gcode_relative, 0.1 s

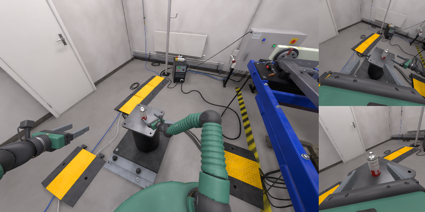R 686 -149 710, 91 26 -33, 28 -96 0, 102. L 530 253 982, 73 -38 -57, -46 -89 0, 82. Base. Head -20 45. Camera 110 -28 1436, 66 -24 -71, -34 -94 0

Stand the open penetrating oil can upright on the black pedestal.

T1 G91 G1 X-9.8 Y-2.3 Z7.1 A-0.9 B2.9 C0.3 S102.1
